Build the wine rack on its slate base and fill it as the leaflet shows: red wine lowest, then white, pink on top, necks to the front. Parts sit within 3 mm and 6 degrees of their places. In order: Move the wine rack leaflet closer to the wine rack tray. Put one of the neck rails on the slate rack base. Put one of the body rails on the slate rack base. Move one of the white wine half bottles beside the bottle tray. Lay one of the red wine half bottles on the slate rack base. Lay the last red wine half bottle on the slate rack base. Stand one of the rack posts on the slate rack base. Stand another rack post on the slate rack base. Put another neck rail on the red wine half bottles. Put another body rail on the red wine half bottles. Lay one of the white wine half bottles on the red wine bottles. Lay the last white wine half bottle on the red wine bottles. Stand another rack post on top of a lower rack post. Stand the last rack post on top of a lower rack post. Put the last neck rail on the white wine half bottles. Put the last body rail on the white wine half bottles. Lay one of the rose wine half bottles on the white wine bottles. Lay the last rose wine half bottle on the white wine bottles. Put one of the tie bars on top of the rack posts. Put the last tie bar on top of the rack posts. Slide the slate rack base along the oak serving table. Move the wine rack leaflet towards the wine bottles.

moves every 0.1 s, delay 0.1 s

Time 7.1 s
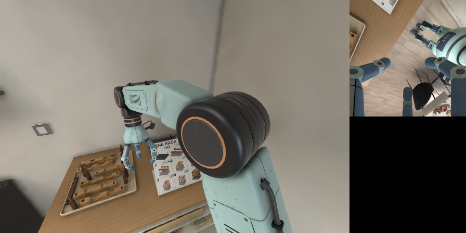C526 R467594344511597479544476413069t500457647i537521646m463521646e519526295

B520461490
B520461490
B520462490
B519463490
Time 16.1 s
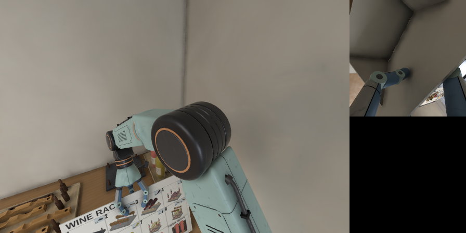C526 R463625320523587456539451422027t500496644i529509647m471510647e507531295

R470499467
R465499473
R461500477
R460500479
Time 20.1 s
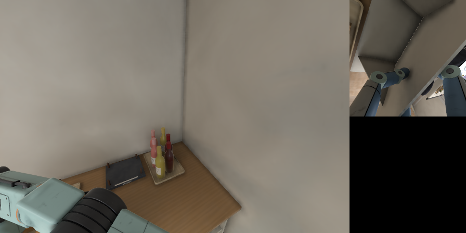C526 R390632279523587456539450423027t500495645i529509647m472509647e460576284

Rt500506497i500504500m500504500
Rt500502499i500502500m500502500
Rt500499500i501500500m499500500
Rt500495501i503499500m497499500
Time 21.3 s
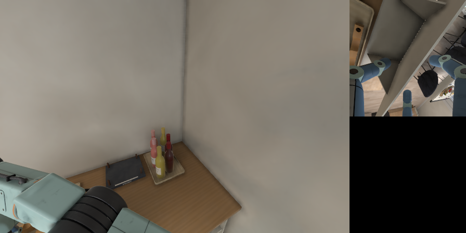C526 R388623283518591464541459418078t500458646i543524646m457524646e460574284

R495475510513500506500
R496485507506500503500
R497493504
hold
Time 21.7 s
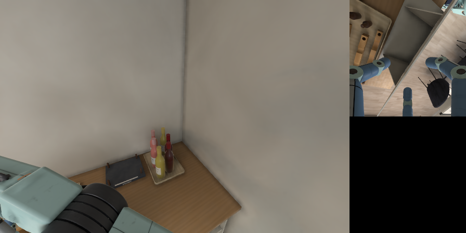C526 R386614287511597478543475413071t500457646i538522646m462522646e463567281

R500500500
hold
hold
R500501506501502500500t500506500i495497500m505497500
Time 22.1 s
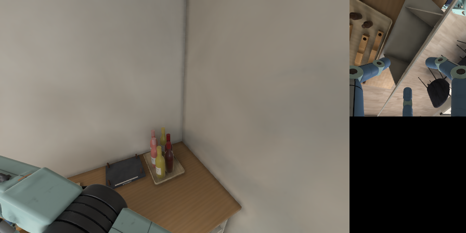C526 R386614288511597478543475413071t500457646i538522646m462522646e462568281

R499503512502506500500t500503500i497498500m504498500
R499505518503513499500t500513497i483490496m517490496
R499506522504519497500t500505500i496498500m504498500
R499506521504525496500i497498501m503498501
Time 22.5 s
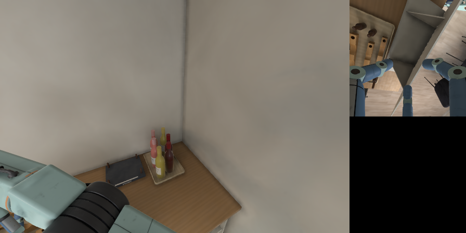C526 R386615294509598480530478407052t500465645i529517645m471516645e463569283

R499507518505529496500t500504500i495497500m506497500
R500506516505531496500t500516495i479488492m521488492
R501506515505532496500t500505499i494496498m506496498
R501507514505532496500t500496502i506504502m494504502
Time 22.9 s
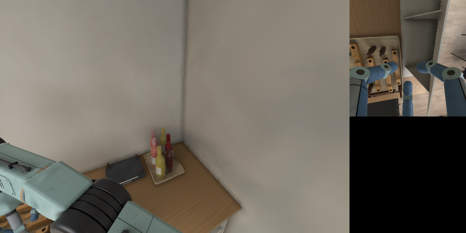C526 R386618301507598483487484402028t500475644i518510643m483510643e463570286

R500507514505532495500
R500508514505532496500
R500509514504532496500m496502501
R501508513504533496500
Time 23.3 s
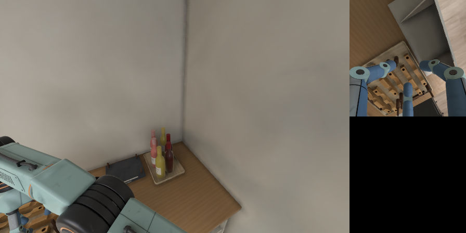C526 R386621307507599486447492416048t500468647i527516646m473516646e463570288

R501510512504533496500
R500510512504533497500
R499510511504532498500
R498510510504532498500
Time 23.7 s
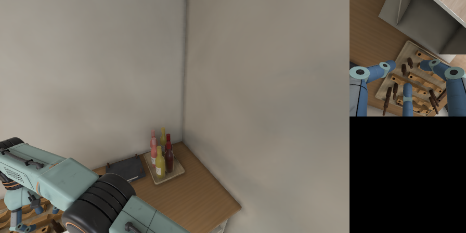C526 R386625313506599489410501456050t500467647i528517647m472516647e464571290

R497510508504533498500
R495512505504534499500
R493514503504533500500
R494517502503533499500
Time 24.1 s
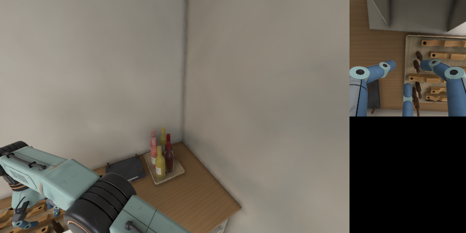C526 R384630316504600493400504505050t500467647i528517647m472516647e464572291

R495519502503533499500
R496517503503532499500
R497513504503532500500
R498511504503531500500
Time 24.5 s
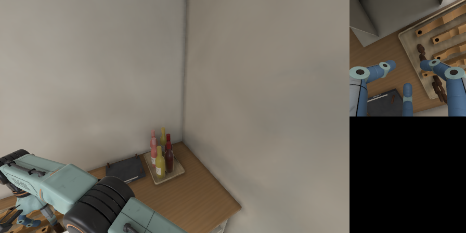C526 R382638317503600496415504552050t500467647i528517647m472516647e463574290

R499509504503529501500
R499509504502525501500
R500510503501520501500
R500516502501514500500
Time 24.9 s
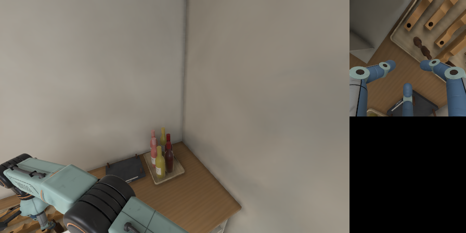C526 R382642319501600499442501582050t500467647i528517647m472516647e463574291

R500518502501509500500
R500516501501505500500
R500510501
R500504500
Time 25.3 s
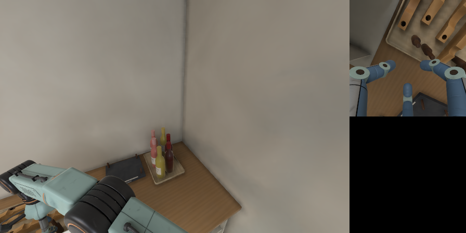C526 R382649320501600500453500588050t500467647i528517647m472516647e463575291

hold
hold
hold
B500503500
B500507500
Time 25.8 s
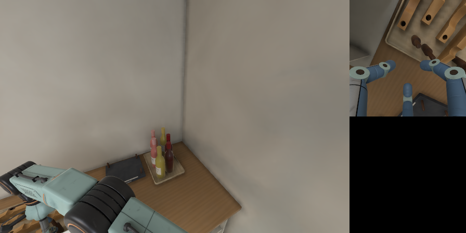C526 R382650320501600500453500588050t500467647i528517647m472516647e462575291

B500513500
B500518500
B500523500
B500527500
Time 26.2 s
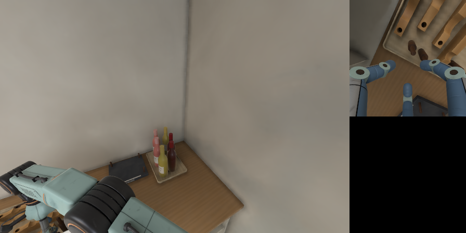C526 R382649320500600500453500588050t500467647i528517647m472516647e463575291

B499530500
B499532499
B500534499
B500536500
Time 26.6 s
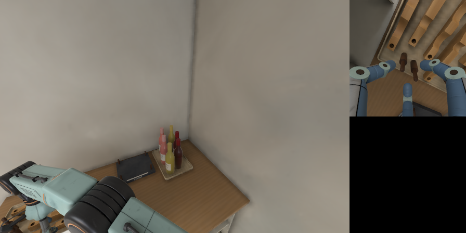C526 R382649320500600500453500588050t500467647i528517647m472516647e464575292

B500537500
B500537500
B500535500
B500533500
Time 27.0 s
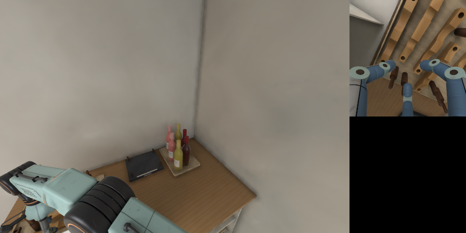C526 R382650320501600500453500588050t500467647i528517647m472516647e464575292

B500530499
B499527499
B499523500
B500519500
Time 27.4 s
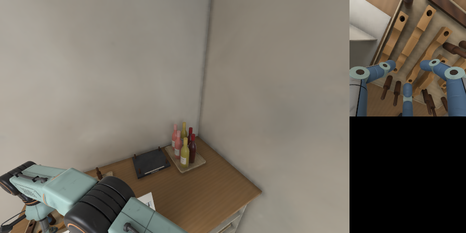C526 R382650320501600500453500588050t500467647i528517647m472516647e463575291

B500514500
B500509500
hold
hold
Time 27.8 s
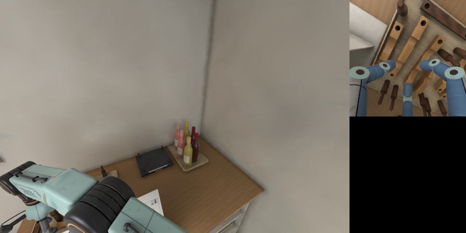C526 R382650320501600500453500588050t500467647i528517647m472516647e463575291

hold
hold
hold
R500497500
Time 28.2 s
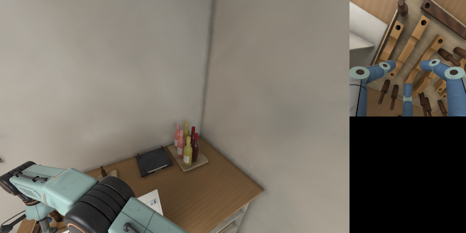C526 R382650320501600500453500588050t500467647i528517647m472516647e462575291

R501495501
R502501501
R502511500
R501518500
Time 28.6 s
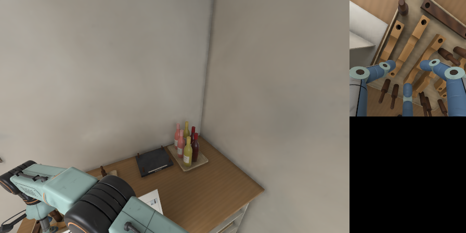C526 R382650320500600500453500588050t500467647i528517647m472516647e463574291

R500520501
R500517501500500501500
R500511500
hold
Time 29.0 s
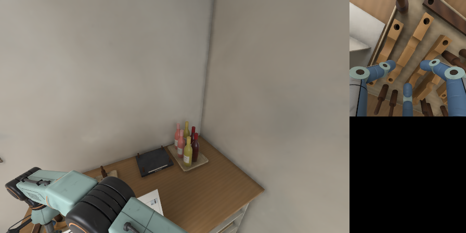C526 R382657320500600500453500588050t500467647i528517647m472516647e462576291

hold
R500500500
hold
R500501500
R500505500
R500510499
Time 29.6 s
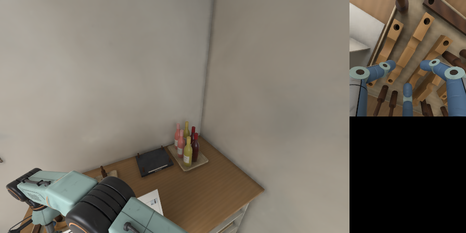C526 R382658320500600500453500588050t500467647i528517647m472516647e462576291

R500518499
R500524499
R500527500
R500526500
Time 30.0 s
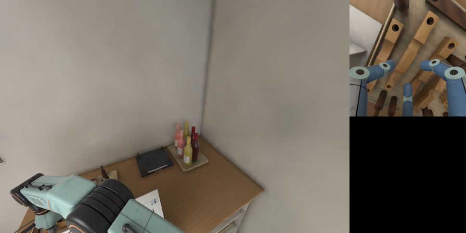C526 R382665320500600500453500588050t500467647i528517647m472516647e461579292

R500522500
R500518501
R500512501
R500507500
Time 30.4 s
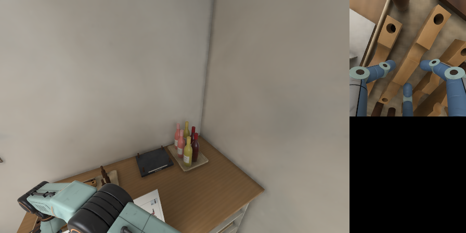C526 R382674320500600500453500588050t500467647i528517647m472516647e460584292

R500503500
hold
hold
Rt500511500i491495500m509495500
Rt500516500i490494500m510494500
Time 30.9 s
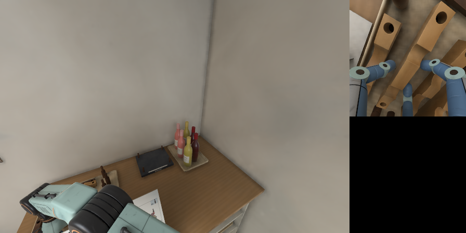C526 R382677320500600500453500588050t500467647i528517647m472516647e460585292

Rt500521496
Rt500523493i494496500m505497500
Rt500524491i493493499m507494499
Rt500524490i490488497m510489497
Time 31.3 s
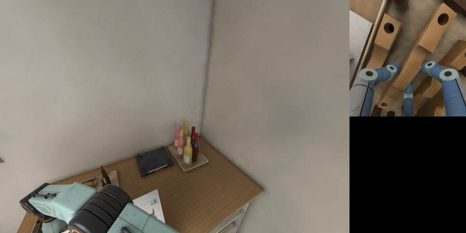C526 R382677320500600500453500588032t500480647i521515648m479515648e459585292

Rt500525488i489482495m512482494
Rt500526486i489477492m511477492
Rm511477492
Ri490478492m511477491
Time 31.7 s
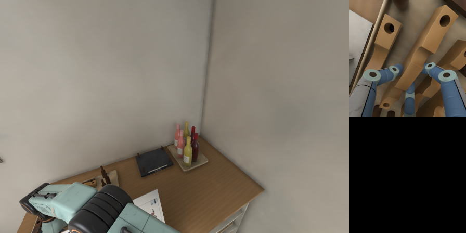C526 R382676320500600500453500588031t500483647i520517649m480517649e459584292

hold
hold
R500495500
R500487500
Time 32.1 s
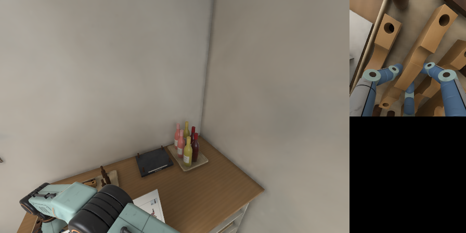C526 R382676320500600500453500588030t500482648i520516649m480516649e459584292

R501476501
R503466503
R509454510
R516448518
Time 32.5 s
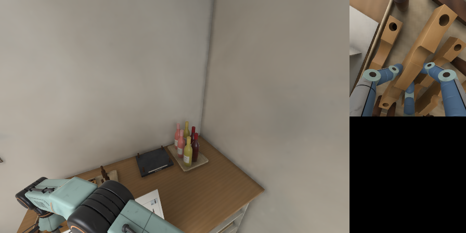C526 R383669320500600500453500588030t500482648i520516649m480516649e461579292

R523449526500499499500
R528455531
R532461537500498499500
R535466540
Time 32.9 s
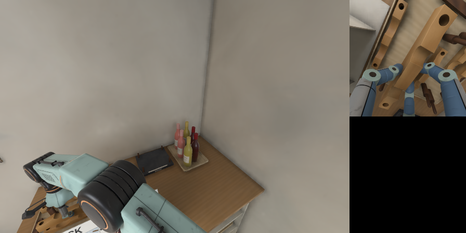C526 R390648329500600500452500588030t500482648i520516649m480516649e470565296

R538471544500498500500
R539477544
R541482545
R541486545500500499500
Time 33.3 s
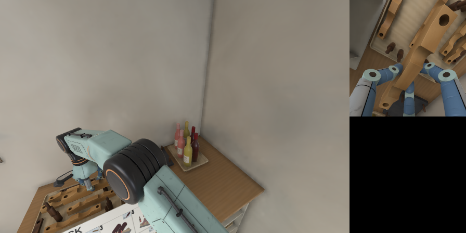C526 R408633350499600500449500586030t500482648i520516649m480516649e481556303

R542490546
R542495547
R542499547
R543503548
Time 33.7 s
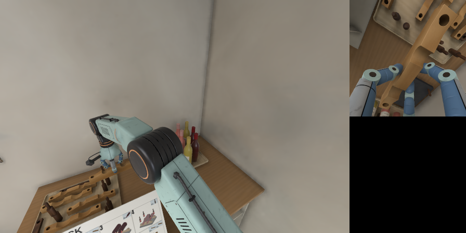C526 R426629369500600500449500586030t500482648i520516649m480516649e490553311

R542509546
R542514545
R540518544
R540523544
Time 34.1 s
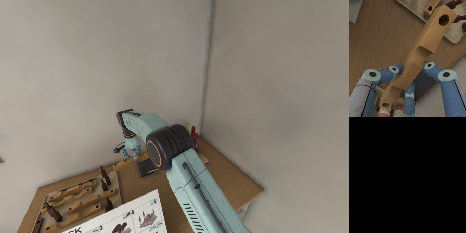C526 R445632390500600500449500586030t500482648i520516649m480516649e497557322

R538528542501501500500
R534531538501503500500
R529532532500504499500
R522531525500504500500
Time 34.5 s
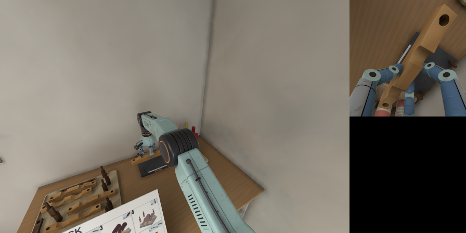C526 R461644408500600500451500587030t500482648i520516649m480516649e503568333

R514529516
R508525509501501500500
R503517504
R501511501
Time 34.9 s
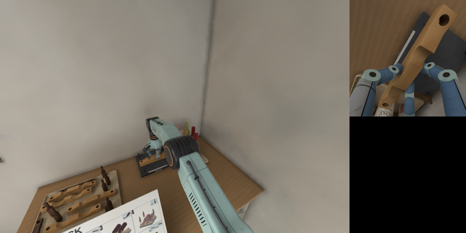C526 R468657416500600500454500589030t500482648i520516649m480516648e505578339

hold
R500501500
hold
hold
